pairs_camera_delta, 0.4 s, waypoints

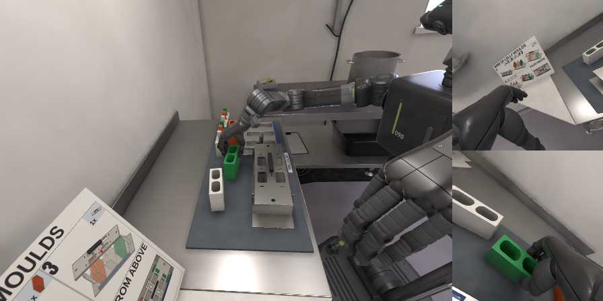R 23 14 846, 8 84 53, -99 2 12, 34, tips 16 20 124, 20 69 125, 3 68 125, -13 67 121, -28 65 110. L 200 91 262, 8 84 54, 99 -12 5, 96, tips 15 12 123, 21 -106 124, 4 -106 125, -13 -107 122, -28 -104 102. Base. Camera 534, -8 -84 -54

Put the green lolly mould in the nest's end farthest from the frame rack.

R: position x=-1 y=-29 z=-16 rotation rx=-0.1 ry=-2.4 rz=-1.7 grip=-15 thumb thumb_x=+1 thumb_y=+34 thumb_z=-11 index index_x=+0 index_y=-20 index_z=-6 middle middle_x=+1 middle_y=-11 middle_z=-3 ring ring_x=+0 ring_y=-5 ring_z=-1 little little_x=+0 little_y=-1 little_z=+0 | L: position x=+0 y=+0 z=+0 rotation rx=-0.1 ry=+0.0 rz=+0.1
